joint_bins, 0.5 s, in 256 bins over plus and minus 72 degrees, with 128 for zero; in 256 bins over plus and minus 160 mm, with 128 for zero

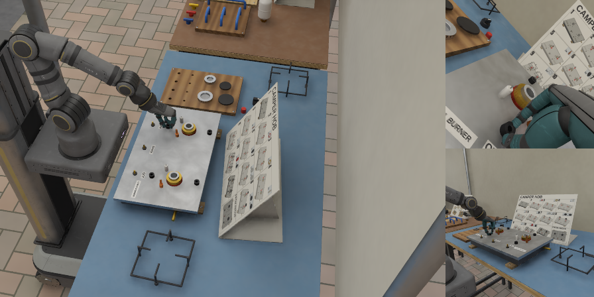R joints 11 -28 20 145 11 22 1, 372 59 60, 4 1 -100, 100 1 4, 5, tips 13 26 104, 13 49 105, 6 38 55. Torso joints 461. Base. Camera 713 -1008 1229, -9 65 -76, 98 17 3

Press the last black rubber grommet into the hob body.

128 128 128 128 128 128 128 20 127 123 129 127 133 129 128 128 128 128 128 128 128
